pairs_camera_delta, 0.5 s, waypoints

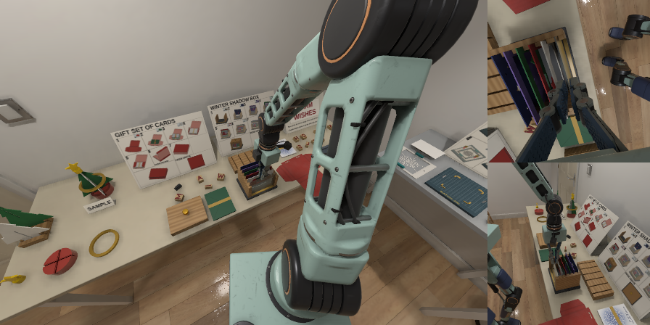R 85 54 726, 0 65 76, 42 69 -58, 7. Base. Camera 737, 0 -65 -76

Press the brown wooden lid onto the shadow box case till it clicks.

position x=-90 y=+18 z=-41 rotation rx=+0.1 ry=+0.1 rz=+0.0 grip=+1 | base forward=+0 left=+0 turn_left=+0.0
